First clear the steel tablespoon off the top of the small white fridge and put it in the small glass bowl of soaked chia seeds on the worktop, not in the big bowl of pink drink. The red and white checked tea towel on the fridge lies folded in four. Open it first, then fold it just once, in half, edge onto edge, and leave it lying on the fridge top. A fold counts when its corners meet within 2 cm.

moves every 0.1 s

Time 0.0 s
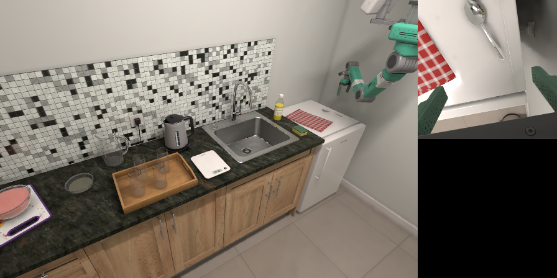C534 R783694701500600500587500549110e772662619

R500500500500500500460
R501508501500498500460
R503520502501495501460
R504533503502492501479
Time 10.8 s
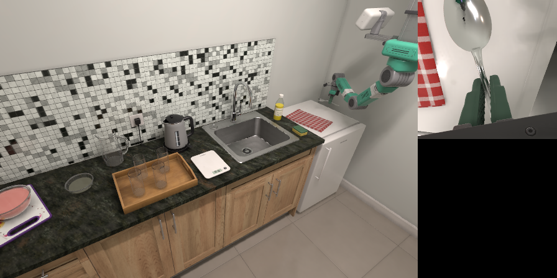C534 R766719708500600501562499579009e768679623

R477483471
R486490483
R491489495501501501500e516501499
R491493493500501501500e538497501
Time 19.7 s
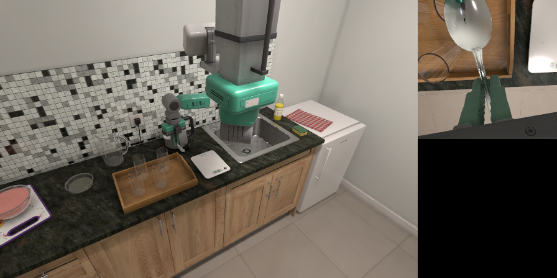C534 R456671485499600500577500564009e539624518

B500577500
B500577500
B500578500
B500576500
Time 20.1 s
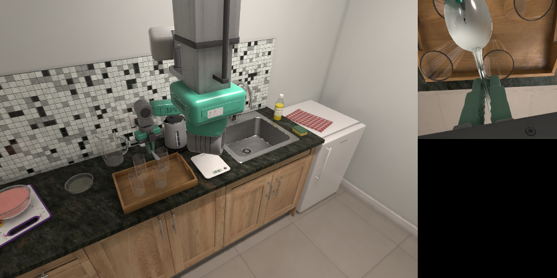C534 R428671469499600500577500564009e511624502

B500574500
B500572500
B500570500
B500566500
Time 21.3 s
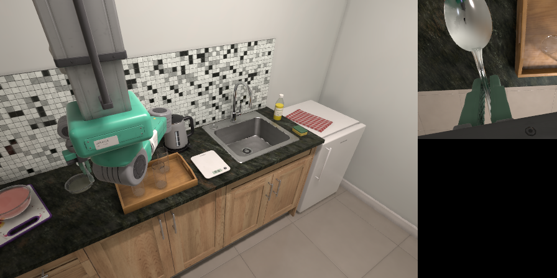C534 R367671435500600500577500564009e449624467

B500522500
B500516500
B500509500
hold
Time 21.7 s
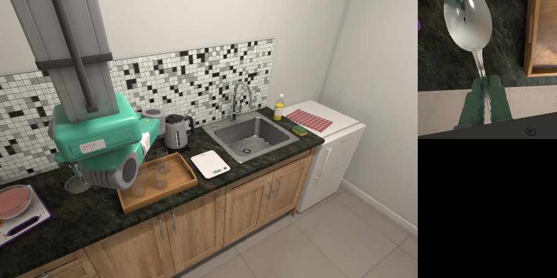C534 R362671432500600500577500564009e443624463

hold
R494509506497500497500
R486518513493500494500
R479527520490500492500
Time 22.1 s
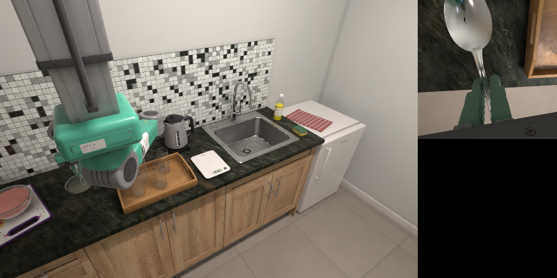C534 R359676435505600494577500564009e440625463

R477532523488500491500
R474535525487500489500
R473536526487500489500
R472536527487500489500
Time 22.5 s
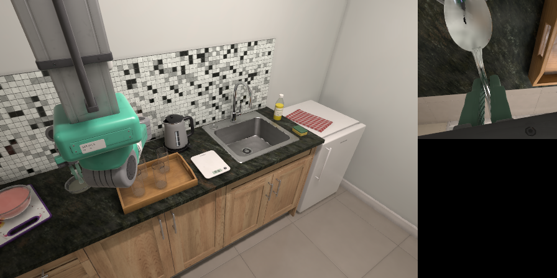C534 R349690445520595476577500564009e426632462

R474535526487500490500
R477532522489500491500e452508488
R482530518492500493500
R488527512495500495500
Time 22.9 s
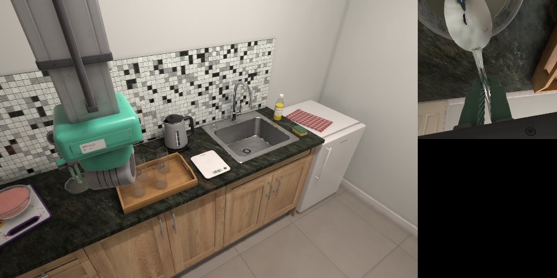C534 R340703454531587462577500564009e407636457

R492525507
R496524504500500499500
R498524502500500500500
R499523500
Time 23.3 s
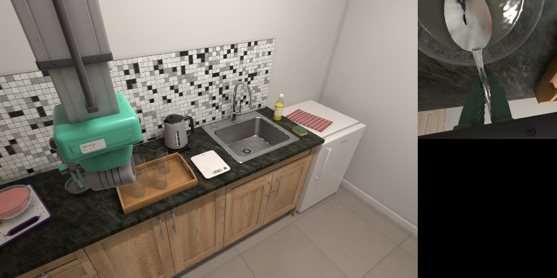C534 R339713455533586460577500564009e400641453

R500518500
R500511500
hold
hold
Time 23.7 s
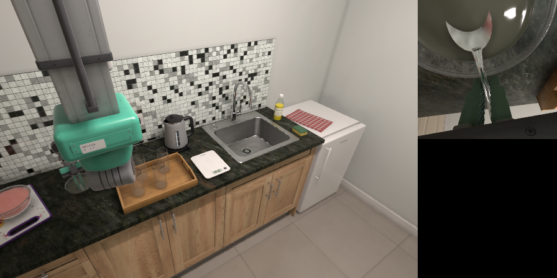C534 R339717455533586460577500564009e399643452

hold
hold
hold
R499500500
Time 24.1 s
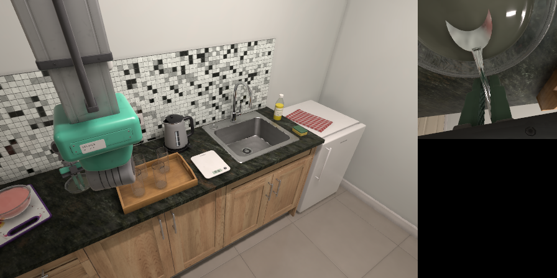C534 R339717455533586460577500564009e399643452

hold
hold
hold
R500499500500500500519
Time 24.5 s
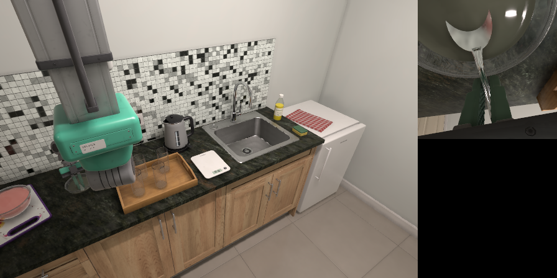C534 R339717455533586460577500564010e399643452

hold
R500500500
hold
R499498501
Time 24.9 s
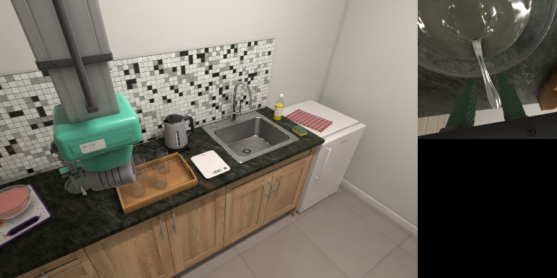C534 R339717455533586460577500564028e399643452

R495488506
R491476511500500500540e491483502
R492467514501502500540
R497464513503506500540
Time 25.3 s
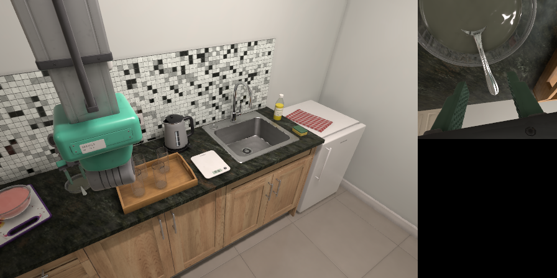C534 R336707459532586460578500562062e396638453

R508468509505511500540
R518473505507515500540
R526480500507517500521
R528483498507518500500e549494514
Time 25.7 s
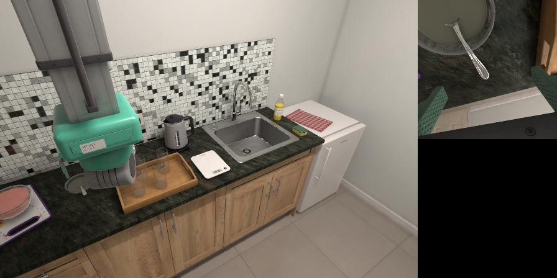C534 R343696461523590463589495544110e410634459

R528486497507518500500
R529486497508518500500
R528487496508518500500
R529486497508518500500
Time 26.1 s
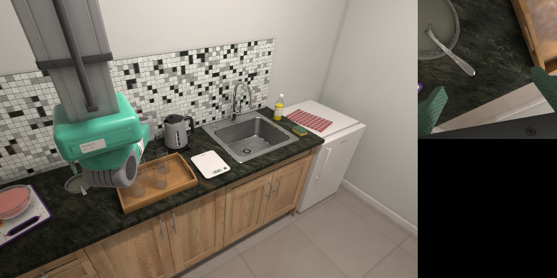C534 R355691460514594470598491519110e429632462

R528486498507518500500
R529486498507518500500e541492499
R528486498507518500500
R529485498508518500500
